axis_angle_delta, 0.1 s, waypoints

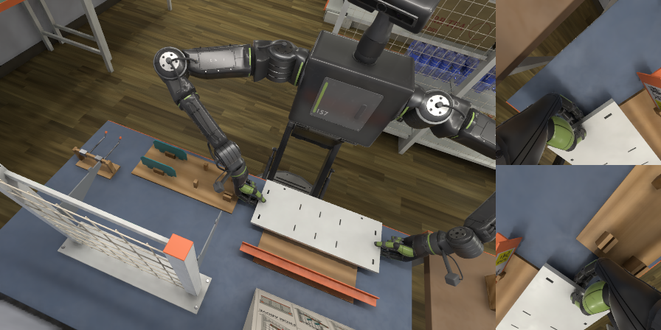R 329 -126 842, 0 92 -39, 0 -39 -92, 7, tips 15 38 123, 23 60 125, 6 60 125, -10 40 62, -21 40 56. L 326 282 840, 0 -92 -40, 1 -40 92, 7, tips 14 -36 124, 23 -58 125, 1 -58 126, -9 -40 60, -21 -40 54. Base. Camera 740 -114 1632, -55 -11 -83, -35 93 11

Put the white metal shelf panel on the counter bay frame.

right position: 0.1 -0.2 0.4; rotation: -0.99 0.05 -0.10 0.1; gripper: 0.0; thumb: 0.4 2.8 -1.4; index: -0.3 -1.8 -0.7; middle: -0.1 -1.6 -0.8; ring: 0.0 0.0 -0.3; little: 0.0 0.0 -0.1
left position: 0.0 0.0 0.6; rotation: -0.92 -0.39 0.09 0.4; gripper: 0.0; thumb: 0.5 -3.0 -1.5; index: -0.3 1.7 -0.8; middle: 0.4 1.8 -1.0; ring: 0.0 -0.1 -0.2; little: 0.0 -0.1 -0.2
base: 0.0 0.0 0.0
